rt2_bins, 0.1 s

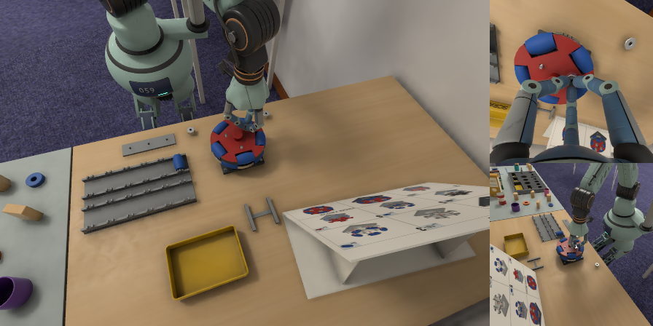R 406 299 102, -1 0 -100, 1 100 0, 8, tips 0 -12 145, 10 6 144, -10 6 144. Base. Camera 791 215 572, -49 11 -86, 17 98 3

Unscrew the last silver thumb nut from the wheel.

0 128 128 128 127 128 82 230 128 128 128 128 128 128 128 128 128 128 128 128
